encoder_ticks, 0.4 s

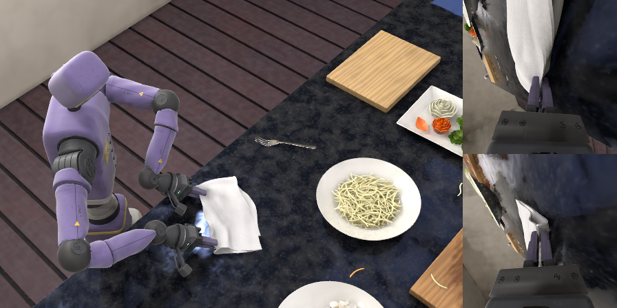R joints 19 85 -43 123 -160 30 154, 382 -268 30, 78 14 -61, -60 -10 -79, 4. L joints 94 -14 -117 97 45 -94 41, 350 -90 27, 75 13 -64, -63 -11 -77, 3. Torso joints 396. Camera 503 -1168 1440, -3 66 -75, 100 -3 -6
2263,3017,1556,3447,226,2394,3806,4,3114,1887,714,3157,2563,977,2517,3,396

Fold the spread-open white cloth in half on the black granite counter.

1811,2836,2066,3462,182,2363,3655,6,3114,1888,714,3157,2566,978,2515,0,396
